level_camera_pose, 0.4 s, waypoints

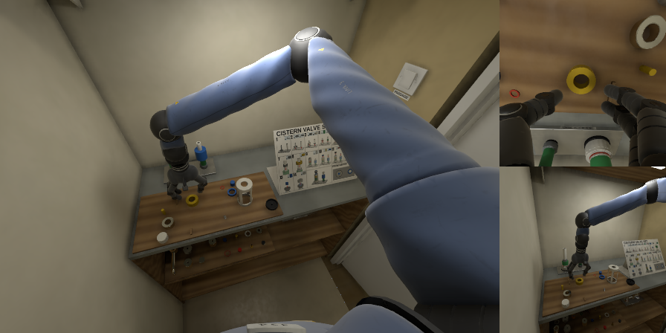R -263 653 510, -8 99 13, -96 -4 -28, 65, tips 0 -44 177, 15 43 178, -15 43 178. Camera 1541, 0 70 71, 100 0 0
R434663378492599513404496472065t500500500i500500500m500500500

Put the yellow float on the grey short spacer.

R435665376494599512404497473065i500501500
